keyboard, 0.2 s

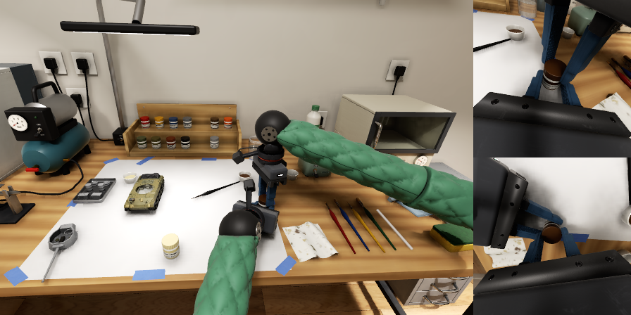R 96 418 554, 1 100 0, -36 0 93, 36. L 93 451 550, 36 39 85, 92 0 -39, 34. Camera 1226, 1 47 88, 100 -3 0

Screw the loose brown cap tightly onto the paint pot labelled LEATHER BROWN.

R> x4 L> x34
